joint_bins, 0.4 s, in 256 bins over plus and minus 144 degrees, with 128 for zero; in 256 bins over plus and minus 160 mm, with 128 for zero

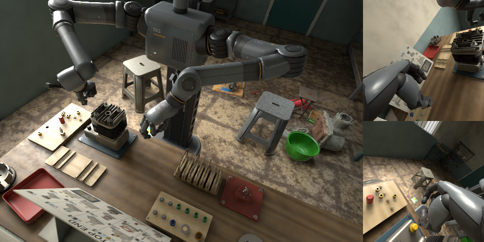R joints 78 69 -83 114 112 -106 -144, 438 -251 152, 0 -1 -100, -91 -42 0, 4, tips 17 32 108, 25 61 109, 6 43 74, -13 40 66. L joints 76 91 -77 138 72 -47 40, 505 145 243, 0 0 -100, -83 56 0, 47, tips 17 -15 124, 26 -78 125, 6 -78 125, -13 -40 66. Torso joints 686. Base. Camera 946 400 832, -65 -24 -72, -43 90 9

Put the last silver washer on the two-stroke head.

126 130 128 118 137 135 142 23 128 128 128 128 128 128 128 128 128 128 128 128 128 128 128 128 128 128 128 126 128 128 128 128 128 128 128 128 128 128 128 128 128 128 128 128
